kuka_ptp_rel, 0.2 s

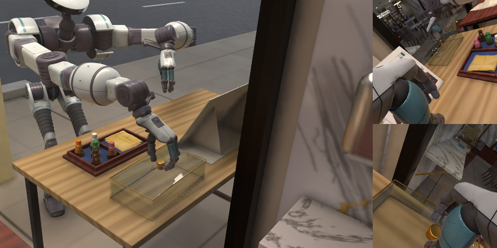R joints 127 3 -81 24 82 -58 0, 1106 -25 114, 0 0 -100, 94 35 0, 46, tips 21 25 153, 30 91 154, 6 92 154. L joints 124 76 -73 129 73 -65 37, 661 269 181, 12 -5 -99, -93 34 -13, 33, tips 22 -31 153, 30 -84 154, 5 -84 155. Torso joints 281. Camera 2057 -652 803, -72 54 -43, 57 82 7

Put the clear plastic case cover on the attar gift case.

R: PTP_REL {A1 -0.24, A2 0.20, A3 0.01, A4 0.38, A5 -0.18, A6 0.17, A7 0.20}
R: GRIP(46.8)
L: PTP_REL {A1 0.02, A2 -0.03, A3 0.01, A4 0.03, A5 -0.02, A6 -0.05, A7 0.04}
L: GRIP(32.5)
